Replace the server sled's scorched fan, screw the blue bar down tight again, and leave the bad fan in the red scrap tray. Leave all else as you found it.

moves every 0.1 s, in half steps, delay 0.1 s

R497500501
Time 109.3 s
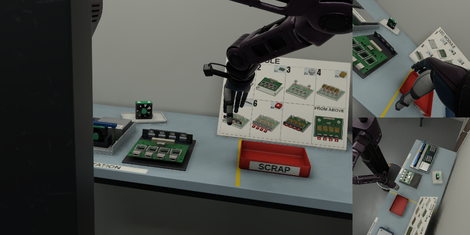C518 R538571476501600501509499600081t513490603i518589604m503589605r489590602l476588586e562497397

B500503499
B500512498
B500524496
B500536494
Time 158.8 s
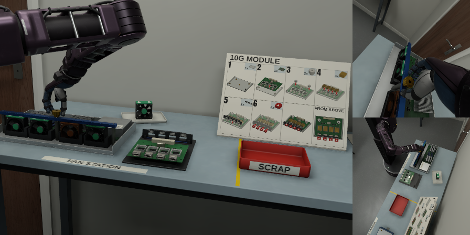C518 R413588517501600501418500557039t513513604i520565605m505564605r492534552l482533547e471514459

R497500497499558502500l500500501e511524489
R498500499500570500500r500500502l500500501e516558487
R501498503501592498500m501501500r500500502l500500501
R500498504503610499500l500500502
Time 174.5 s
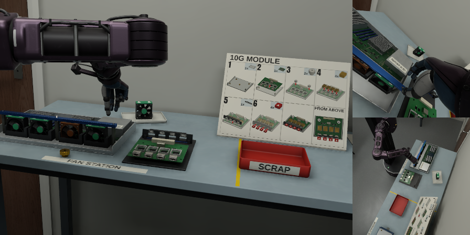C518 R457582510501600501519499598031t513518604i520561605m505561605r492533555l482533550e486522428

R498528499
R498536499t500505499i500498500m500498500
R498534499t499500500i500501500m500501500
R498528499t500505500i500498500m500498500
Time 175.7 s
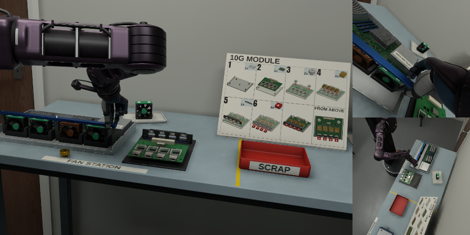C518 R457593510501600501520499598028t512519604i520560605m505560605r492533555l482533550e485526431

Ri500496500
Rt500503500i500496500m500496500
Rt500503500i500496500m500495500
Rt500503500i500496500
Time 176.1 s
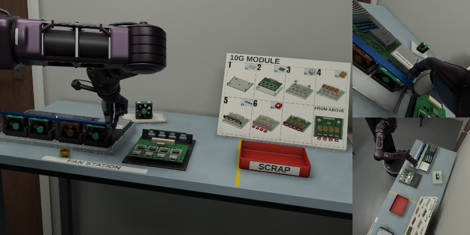C518 R457593510501600501520499598018t513523604i520554605m505554605r492533555l482533550e485526431

Rt500503500i500496500m500495500
Rt500504500i500496500m500495500
Rt500499500i500495500m499500500
Ri500495500m500501500
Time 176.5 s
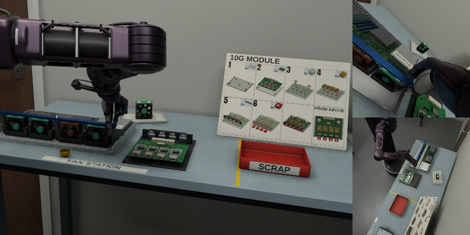C518 R457593510501600501520499598013t513525605i520550605m505550606r492533555l482533550e485526431

Rt500506498i499498499m500497498
Rt501513496i499497498m500493497r500501498l500500498
Rt502518495i498495497m500491497r500500497
Rt502516495m499493497
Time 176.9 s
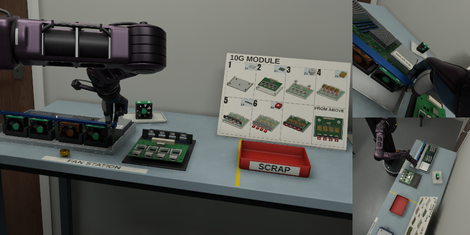C518 R457593510501600501520499598011t513526604i520549605m505549605r492534554l482533549e485526431

R498494499501500498500i499494498r500500498l501500498
R496486498500500496500t501514496m499492497r500500498
R496478498499500493500r500500498l501500498
R496474500499500491500
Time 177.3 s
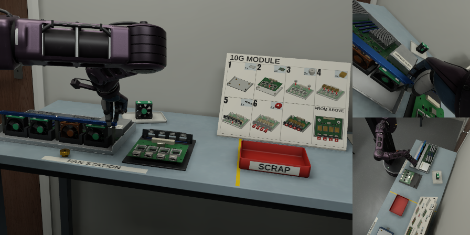C518 R457591510502600501520499598010t513526604i520549605m505549605r492534551l483533547e485525431

R496472500498500490500m500492496r500500498l500500498
R496470500498500490500
R494474499497500492500
R494478499499500493500r499501498l500501498
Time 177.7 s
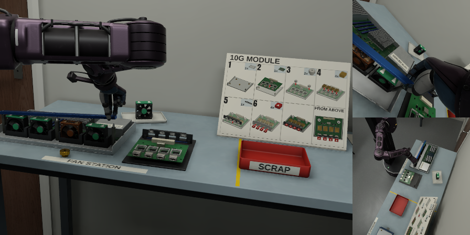C518 R457586510509600500520499598010t513526604i520549605m505549605r492533549l482533545e485524431

R496484500
R497490501
hold
hold
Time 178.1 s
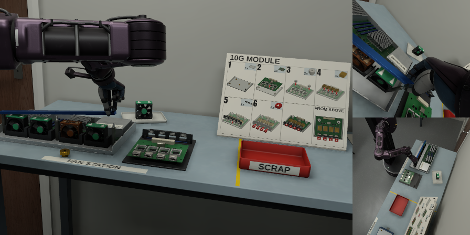C518 R456583510511599499520499598010t513526604i520549605m506549605r491534548l482534543e485523432

R498498499r500501500l500501499
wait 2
R501500513500496500500e497490507
R503500529500490500500r500501499
R504500552500482500500
R506504563500478500500
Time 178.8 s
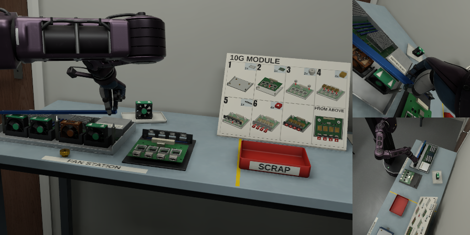C518 R457583513511599499517499599010t513526604i520549605m506549605r492535547l482535542e484521434

R504506573501476503500
R501508579503474503500
R500516576502476505500
R500524567501478509500
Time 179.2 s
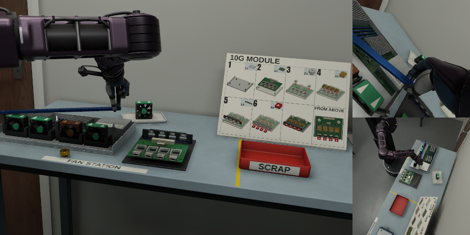C518 R458585527509600501500499600010t513526604i520549605m506549605r492536547l482535542e481521444

R498534551499484513500
R498538534501488513500
R499540517501494513500
R498534506499498513500
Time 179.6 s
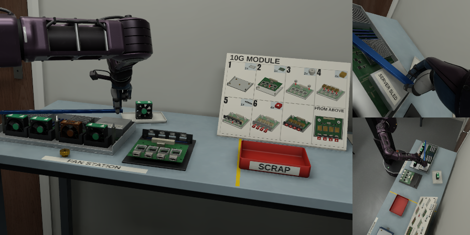C518 R457591538501600501488499599010t513526604i520549605m506549605r492536547l482535542e476525453

R498526499499500508500
R499520497499500506500e497506501
R499514497500500504500e498508504
R496512498500500504500t501511497i499496499m499494498e498510504
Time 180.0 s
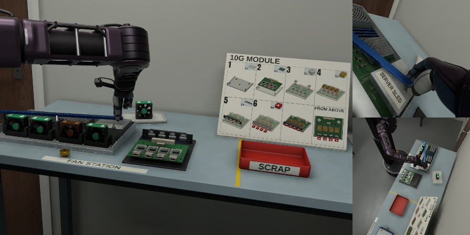C518 R457597539495600500487499599010t513526604i520549605m506549605r492536547l482535542e475528454

Rt500504499i500499499m500498499
Rt500499500i500501500m500501500
Rt500497500i500503500m500503500
Rt500495500i500505500m500505500
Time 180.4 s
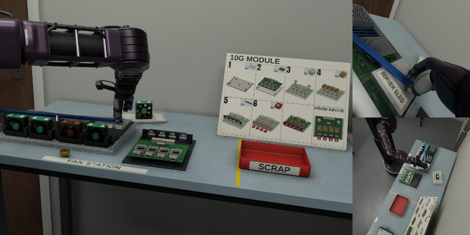C518 R457599539493600500487499599012t513525605i520550605m505550605r492536547l482535542e475530455

Rt500490500i500511500m500513500r500500503l500499503
R499500497t500493500i500509500m500511500r500499503
Rt500497500m500507500r500498506l501498505
Rm500503500r500499503l500499502
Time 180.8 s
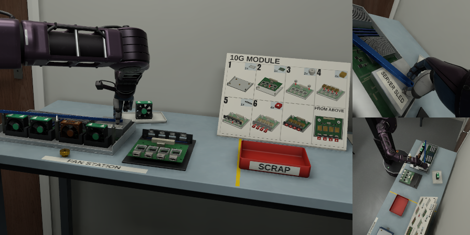C518 R457599539493600500487499599030t512517605i520559605m505560605r492535549l482535544e475530455

Rl501498503
Rr500500502l500499502
hold
Rl500500501
Rr500500502l500500501
hold
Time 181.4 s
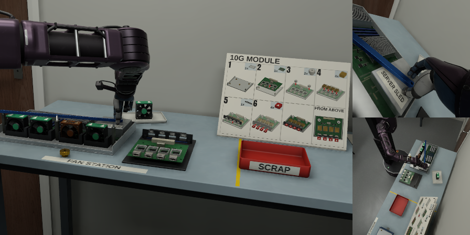C518 R457599539493600500487499599032t512517605i520561605m505562605r492534554l482532549e475530455

Rl500500501
R496490498t500499500i500501500
R494476498
R490456493t500496500i500504500m500504500
R483436488m500503500
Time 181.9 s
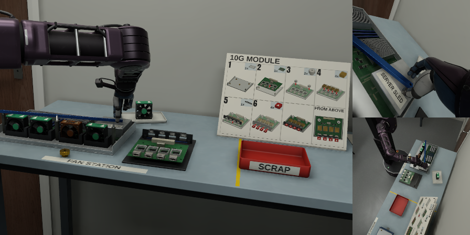C518 R457596539493600500487499599033t512517605i520562605m505563605r492534555l482532550e475529454

R467432475501506498500t500495500i500505500m500504500
R445440461499512497500
R427458447500520496500m500502500
R416478438498526495500
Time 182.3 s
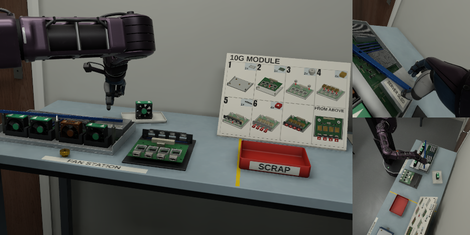C518 R449584533494600501492499600043t512512605i520567605m505567605r492534555l482532550e478522450

R412492436501528494500
R415498440501528494500
R426502449500524496500e488498523
R441508460499520497500
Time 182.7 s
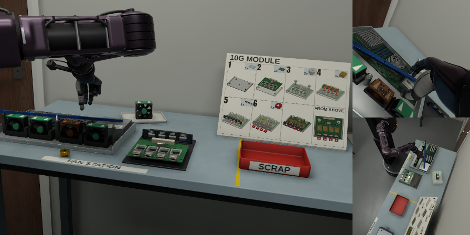C518 R433582521499600502511498599044t512511605i520567605m505568605r492534555l482532550e478521449

R460512472499514497500
R475518483
R488514493498502499500
R494510498
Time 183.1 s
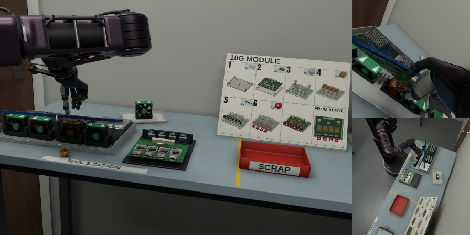C518 R426585516501600502519498598044t512511605i520567605m505568605r492534555l482532550e476521454

R496504498
hold
hold
R498500499
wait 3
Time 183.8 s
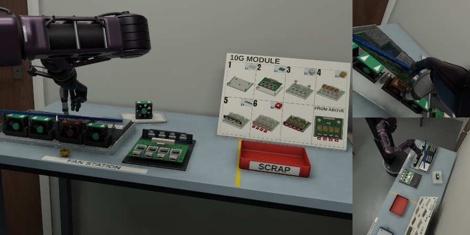C518 R426586516501600501519499598044t512511605i520567605m505568605r492534555l482532550e475522454

R498512499
R498526499
R498534499
R498534499
R498528499
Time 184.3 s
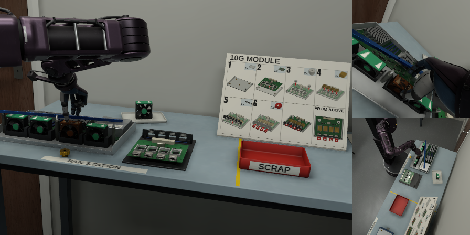C518 R426590516501600501519499598044t512511605i520567605m505568605r492534555l482532550e475525455

R498520499
R498516499
R498514499
hold
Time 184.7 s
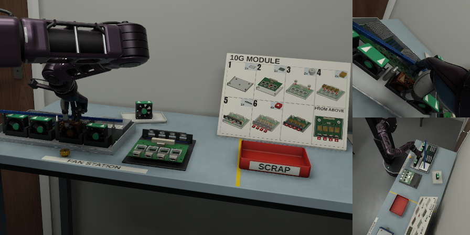C518 R426595516501600501519499598044t512511605i520567605m505568605r492534555l482532550e475528455

hold
R496500498
Rt500506500i500495500m500495500
hold
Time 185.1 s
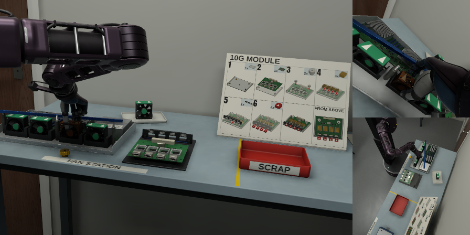C518 R426597516501600501519499598043t512511605i520567605m505568605r492534555l482532550e474528456

Ri500495500m500495500
Rt500505500i500495500m500495500
Rt500504500i500496500m500495500
Rt500504500i500496500m500495500
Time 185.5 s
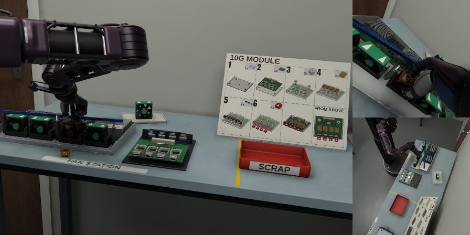C518 R426597516501600501519499598030t512518605i520561605m505561605r492534555l482532550e474528456

Rt500504500i500496500m500495500
Rt500501500i500496500m500495500
Ri500496500m500495500
Ri500495500m500499500
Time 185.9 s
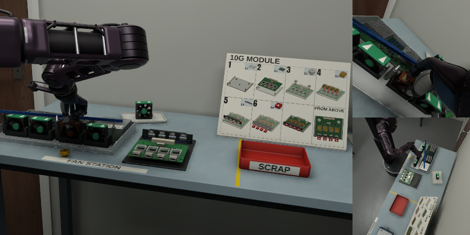C518 R426597516501600501519499598023t512520605i520556605m506555606r492534555l482532550e474528456

Ri500495500
Rt501513497i499496499m500494498r500500499
Rt502525492i499491496m499488495r500500497l501501498
Rt504533486i498486494m499484492
Rt504531487m499485493
R498498499m499484493r500500498l501500498
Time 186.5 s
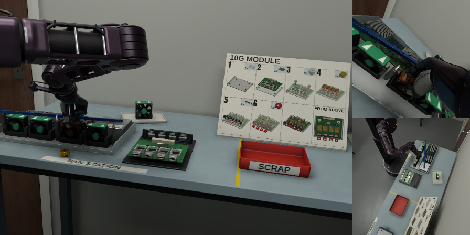C518 R426597516501600501519499598020t512522604i520554605m505554605r492534553l482533548e474528456

R498494499i498485495r500500498
R498490499r500500498l500500498
R498486499
R498482499t503530487r500500498l500500498
R497482497e499482502
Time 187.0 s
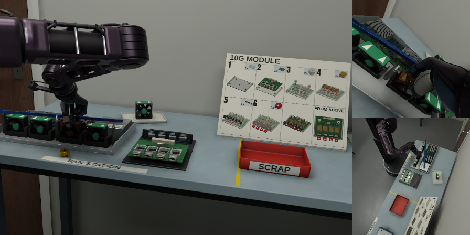C518 R426596516501600501519499598019t513522604i520554605m505554606r492534551l482533546e475528455

R499488497e500488500
R498492499r500501498l500501499
hold
hold
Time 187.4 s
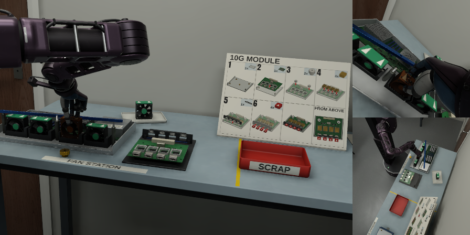C518 R426593516501600501519499598019t513522604i520554605m505554606r492534549l482533544e475526455

R498498499
R498496499t503528489i498486495m499485493r499501499l500501499
R497482501t502526491i498487496m499486494
R497468501t502523492i498488496m500487494
R496454498t502522493i498489497m500488495
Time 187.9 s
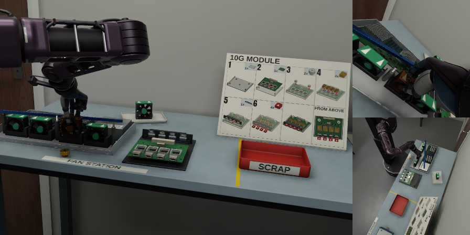C518 R426592516501600501519499598019t513522604i520554605m504554606r491535547l482535543e475525455

R496444498t502521493i498490496m500489495r500501500
R498428499
R498418499t502520494i499491497m500490496e502456490
R496422498e502456490
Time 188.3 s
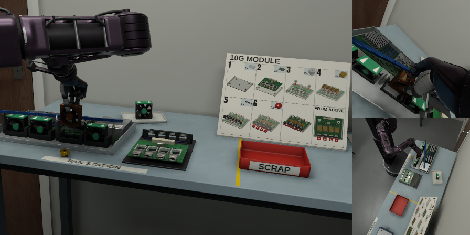C518 R426581516500600501519499598020t513522604i520554605m505554605r491536547l482535543e476520453

R496432498e502466490
R496450498t501519494e501476492
R498466499
R498484499
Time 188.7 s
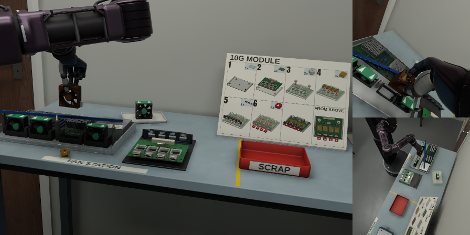C518 R426567516501600501519499598020t513522605i520554605m506554606r491536547l482535543e476513452

hold
hold
B500499501
R496498498 B502493506
B505482515
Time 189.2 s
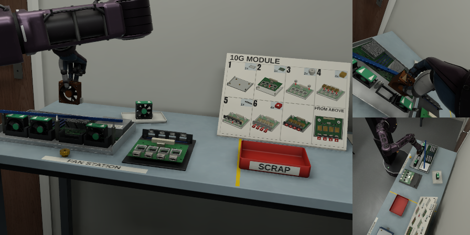C518 R426566516501600501519499598020t512522604i520554605m506554606r491536547l482535543e476512451

B509469525
B512458534
B515449541
B517446545
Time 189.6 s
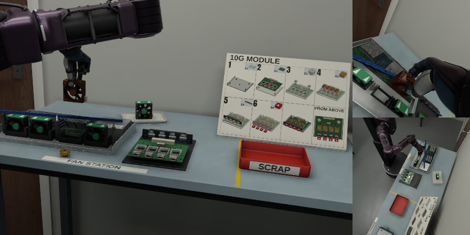C518 R429565520501600501513498599020t512522604i520554605m506554606r491536547l482535543e484512460

B517446545
B515450542
B513456536
B510466528
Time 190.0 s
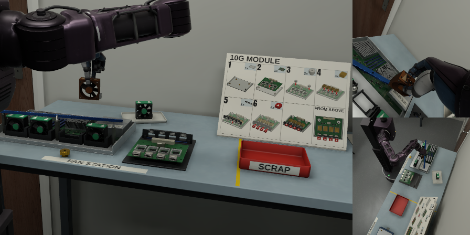C518 R437566531500600501500499600020t512522604i520554605m506554606r491536547l482535543e499512477

B506479517
hold
hold
hold
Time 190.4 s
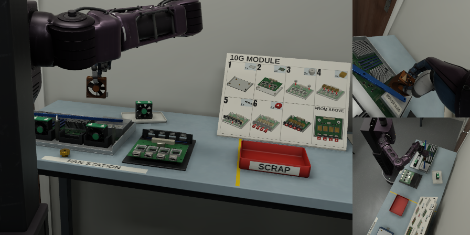C518 R440566536500600501495499600020t512522604i520554605m506554606r491536547l482535543e504512486

Rt502519495
hold
hold
hold
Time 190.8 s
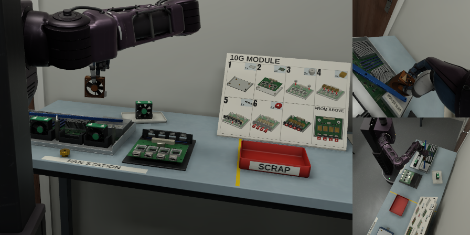C518 R440565536500600501495499600020t512521605i520554605m506554606r491536547l482535543e504512486

hold
R514498493500502500500
R538500488
R565502480500504500500
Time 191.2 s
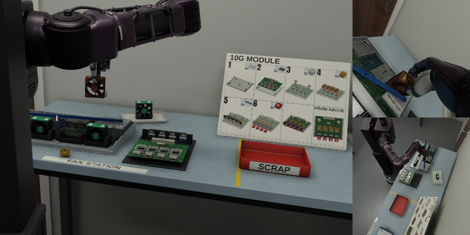C518 R441566535500600501495499600020t513521605i520554605m506554606r491536547l482535543e505512485

R583506474500506500500
R598506470500508500500
R608506466500508500500
R611506465501508498500
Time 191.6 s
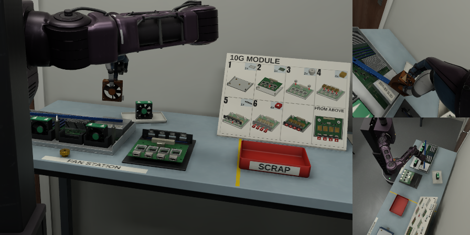C518 R457567531500600501499499600020t513521605i520554605m506554606r491536547l482535543e516516471

R611506465499508497500
R612506467498508499500
R611506469500508500500
R613506465500508500500
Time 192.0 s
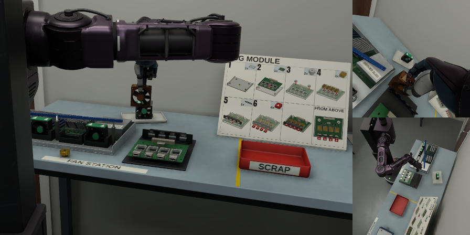C518 R480568524500600501505499600020t513521605i520554605m506554606r491536547l482535543e525522449

R613506464499508497500e505532407
R613506464499510497500e500530418
R613508465500510500500t503519494e496526429
R612506467500508500500e494522439
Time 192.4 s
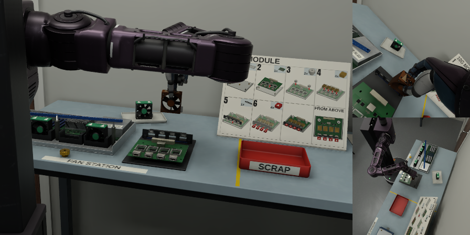C518 R504570517501600501510499599020t513521605i520554605m506554606r491536547l482535543e527528430

R614506468501508498500e492520447
R610506466499508497500e493512460
R612506467498508499500e494510469
R612506467498508499500e496508483
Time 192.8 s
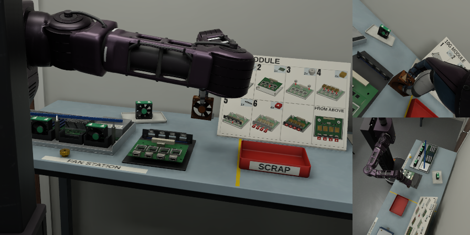C518 R527571510500600501516499599020t514521605i520554605m506554606r491536547l482535543e526532419

R611506469501508498500e498504490
R611506469501508498500e500502500
R614504468499510497500e502502512
R611504469499510497500
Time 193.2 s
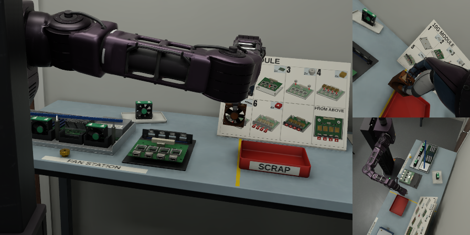C518 R550573504500600501521499598020t514521605i520554605m506554606r491536547l482535543e525533417

R603508472499508497500
R584516477501506498500
R562524483501504498500
R534530491
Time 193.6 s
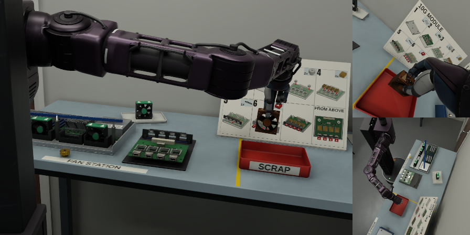C518 R572575498500600501527499596020t514521605i520554605m506554606r491536547l482535543e526533422

R514528497499502497500t501519494
R502518501
hold
hold
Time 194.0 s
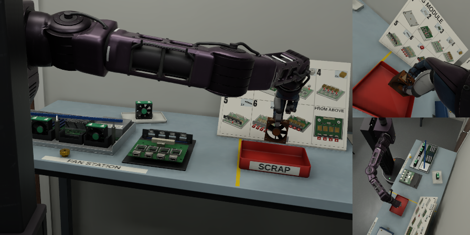C518 R577581496501600501528499596020t514521605i520554605m506554606r491536547l482535543e526533425

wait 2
R496498500
hold
R495496502
hold
R496498500
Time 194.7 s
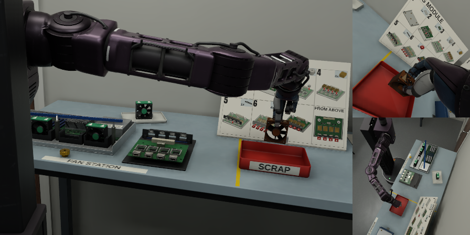C518 R577581497501600501528499596020t513521605i520554605m506554606r491536547l482535543e526533425

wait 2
R494512498
R495528496
R495544496t500519494m499491496
R495550496
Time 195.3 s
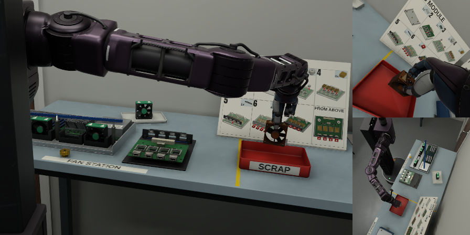C518 R577584496501600501528499596020t513521605i520554605m506554606r491536547l482535543e526533424

R496544498
R496534498
R496522500
R496516500
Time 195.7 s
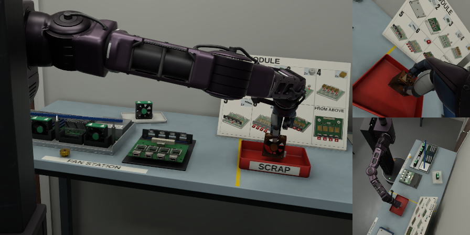C518 R576593496501600501528499596020t512522605i520554605m506554606r491536547l482535543e526535425

R497512501
R497512501t501514496i499494498m499492497
Rt500505499i500498499m500497499
Rt500499500i500501500m500501500
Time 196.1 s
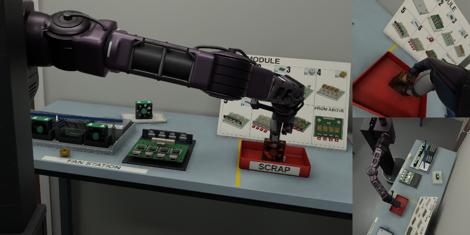C518 R577596496501600501528499596020t512521605i520554605m506554606r491536547l482535543e526535426

Rt500497500i500503500m500503500
R496498498t500496500i500505500m500505500
Rt500488499i500513500m500514499r500498502l501498502
Rt500491499i500511500m500511499r500499502l501498503
